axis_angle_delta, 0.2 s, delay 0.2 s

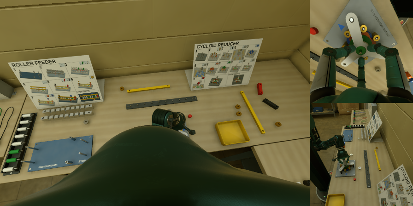R 312 -117 81, 0 0 -100, -34 94 0, 35, tips 0 -25 150, 23 13 151, -22 13 151. Base. Camera 95 -5 792, 48 -4 -88, -8 -100 0

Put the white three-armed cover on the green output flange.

position: 0.0 0.0 -1.3; gripper: 5.2; thumb: 0.0 -1.3 0.2; index: 1.0 0.6 0.1; middle: -1.1 0.6 0.1
base: 0.0 0.0 0.0
